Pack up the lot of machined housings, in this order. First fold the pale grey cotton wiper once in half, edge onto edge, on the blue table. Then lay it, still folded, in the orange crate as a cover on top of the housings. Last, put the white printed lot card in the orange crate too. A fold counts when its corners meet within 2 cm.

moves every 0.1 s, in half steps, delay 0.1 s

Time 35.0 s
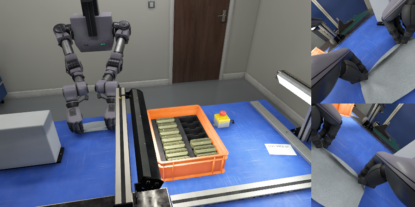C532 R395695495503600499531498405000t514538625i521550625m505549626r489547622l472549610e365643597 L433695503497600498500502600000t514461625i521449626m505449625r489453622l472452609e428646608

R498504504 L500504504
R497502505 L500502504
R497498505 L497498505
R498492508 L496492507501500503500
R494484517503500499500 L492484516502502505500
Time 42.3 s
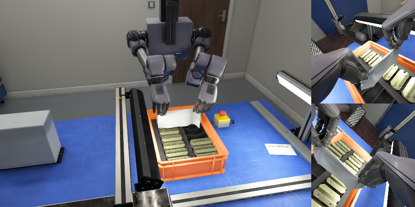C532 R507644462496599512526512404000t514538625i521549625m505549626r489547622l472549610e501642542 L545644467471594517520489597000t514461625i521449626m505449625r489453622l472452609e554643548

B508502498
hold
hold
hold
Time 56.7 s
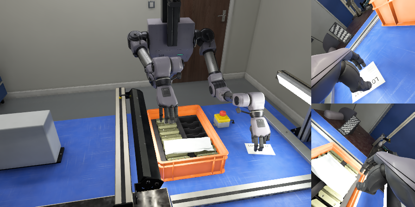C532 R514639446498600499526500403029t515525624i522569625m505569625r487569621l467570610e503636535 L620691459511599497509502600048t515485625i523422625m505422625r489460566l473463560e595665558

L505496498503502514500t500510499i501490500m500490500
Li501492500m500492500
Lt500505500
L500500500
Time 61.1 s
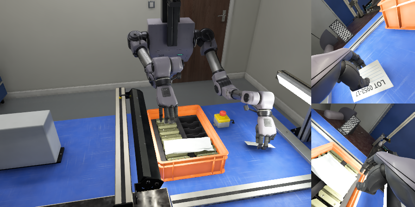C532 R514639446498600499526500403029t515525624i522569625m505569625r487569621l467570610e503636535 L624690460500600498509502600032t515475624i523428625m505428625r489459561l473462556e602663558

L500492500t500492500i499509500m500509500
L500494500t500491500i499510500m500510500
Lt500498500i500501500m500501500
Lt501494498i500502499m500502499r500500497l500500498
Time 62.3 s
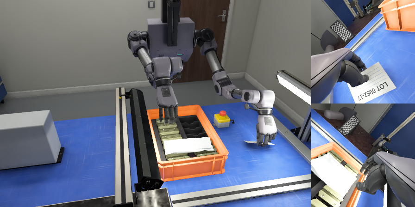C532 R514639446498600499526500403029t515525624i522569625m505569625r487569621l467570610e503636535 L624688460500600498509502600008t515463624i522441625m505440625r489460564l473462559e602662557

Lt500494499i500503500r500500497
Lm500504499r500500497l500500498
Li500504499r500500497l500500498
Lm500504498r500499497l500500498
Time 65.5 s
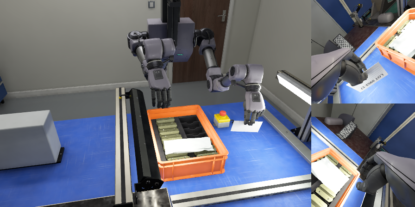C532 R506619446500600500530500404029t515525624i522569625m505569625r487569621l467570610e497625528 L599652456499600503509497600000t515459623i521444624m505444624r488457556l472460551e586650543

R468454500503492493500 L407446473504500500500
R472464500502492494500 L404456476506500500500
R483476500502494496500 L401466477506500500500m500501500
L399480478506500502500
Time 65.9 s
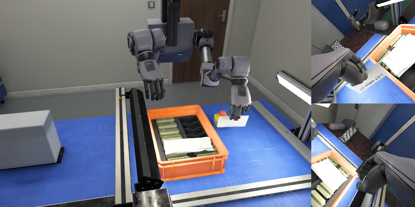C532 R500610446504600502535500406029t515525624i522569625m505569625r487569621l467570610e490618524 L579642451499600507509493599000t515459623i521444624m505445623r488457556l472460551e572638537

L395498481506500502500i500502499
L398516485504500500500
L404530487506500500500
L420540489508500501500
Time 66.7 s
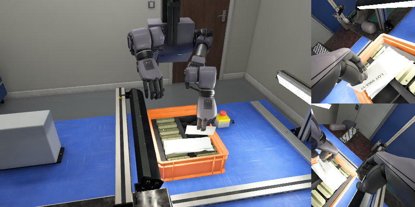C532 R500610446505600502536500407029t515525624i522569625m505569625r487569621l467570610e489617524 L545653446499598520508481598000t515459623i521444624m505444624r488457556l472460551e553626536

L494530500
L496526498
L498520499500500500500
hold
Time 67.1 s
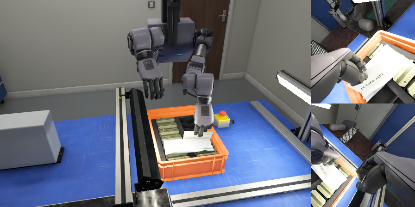C532 R500610446505600502536500407029t515525624i522569625m505569625r487569621l467570610e489617524 L544659445499598522508479597000t515459623i521444624m505445624r488457556l472460551e552625536

hold
hold
L500500500
Lt500498500i500501500
Lt500499500m500501500
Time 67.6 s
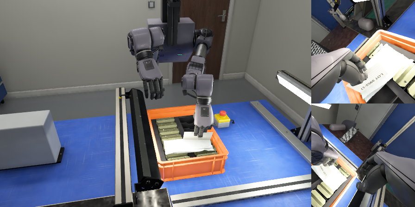C532 R500610446505600502536500407029t515525624i522569625m505569625r487569621l467570610e489617524 L544659445499598522508479597000t515459623i521444624m505445624r488457556l472460551e552626536

L500500500502500501500t500500499i500499500m500499500
L501500498t500501500
L500502496500500500500t500499500i500501500m500501500
L499506493496500500500t500499500i500501500m500501500
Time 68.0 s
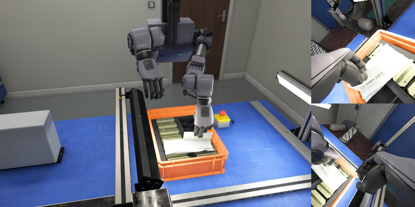C532 R500609446505600502535500407029t515525624i522569625m505569625r487569621l467570610e489617524 L544659445499597522508478597002t515460623i521443624m505444624r488457556l472460551e553625536

L499510491491500501500t500501500i500499500m500498500
L498516488488500502500t500505500i501494500m500494500
L497520486487500501500t500504500i500498500m500498500r500501502l500501502
L498522484487500501500t500506501i500495501m500496501r500502505l500501504
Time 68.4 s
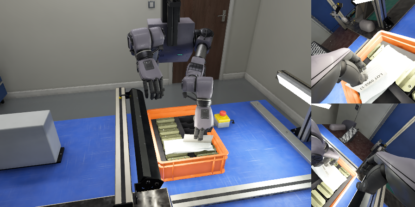C532 R500610446505600502536500407029t515525624i522569625m505569625r487569621l467570610e489617524 L543662443498599516509484598007t515463623i522440624m505441624r488457556l472460551e553627537

L500524483485500500500t500505501r500501505l501502505
L500524483487500501500t500508501i501493501m500493501r500501506l500502505
L498522484487500501500t500509500i501491500m500491500r500501505l500501504
L498518484488500502500t500511500i501489500m500489500l500501503
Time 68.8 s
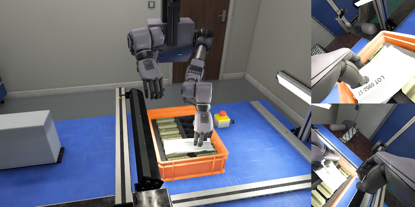C532 R500610446505600502536500407029t515525624i522569625m505569625r487569621l467570610e489617524 L543667439497600506509494599020t515470624i522435625m505436625r489459563l473462557e552632538

L498512484491500501500t500510500i501491500m500491500r500501502l500500502
L500498485494500500500i500496500
L500484485i500499500
L500466489
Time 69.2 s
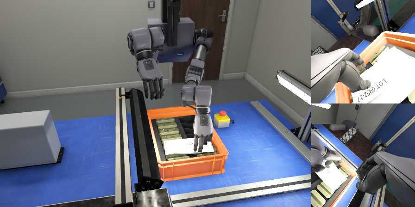C532 R500610446505600502535500407029t515525624i522569625m505569625r487569621l467570610e489617524 L543668435497600500509500600041t515481624i523425625m505425625r489460566l473462559e552633539

L500454494
L504444502
L507438509
L516432524500498500500
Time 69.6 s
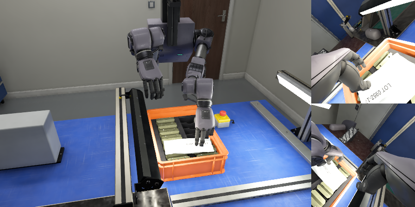C532 R500609446505600502536500407029t515525624i522569625m505569625r487569621l467570610e489617524 L543658434497600500509500600041t515481624i523425625m505425625r489460566l473462559e553628537

L527424535501496498500
L537428547502494496500
L543434554502494496500
L539448553502494496500
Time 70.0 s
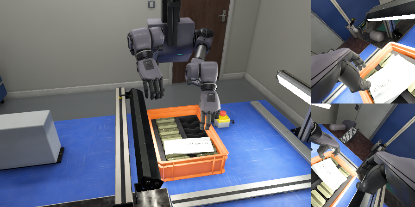C532 R500609446505600502536500407029t515525624i522569625m505569625r487569621l467570610e489617524 L549642442499600499505501600041t515482624i523425625m505425625r489460566l473462559e552630538

L534456544
L519476523503498499500
L508492507503498499500
L502500501
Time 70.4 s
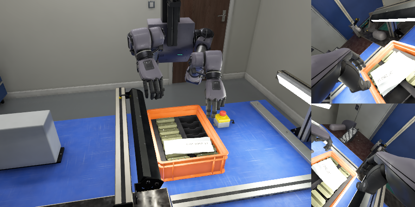C532 R500609446505600502536500407029t515525624i522569625m505569625r487569621l467570610e489617524 L555635450500600500503500600041t515482624i523425625m505425625r489460566l473462559e552633539

hold
hold
hold
hold
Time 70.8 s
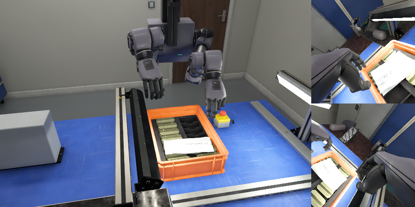C532 R500610446505600502535500407029t515525624i522569625m505569625r487569621l467570610e489617524 L555635450500600500503500600041t515482624i523425625m505425625r489460566l473462559e552633539

hold
hold
hold
hold
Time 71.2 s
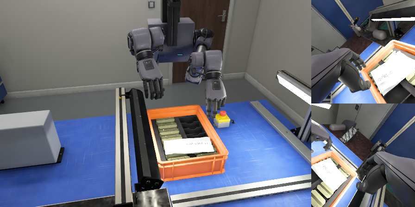C532 R500610446505600502536500407029t515525624i522569625m505569625r487569621l467570610e489617524 L555635450500600500503500600041t515482624i523425625m505425625r489460566l473462559e552633539

done
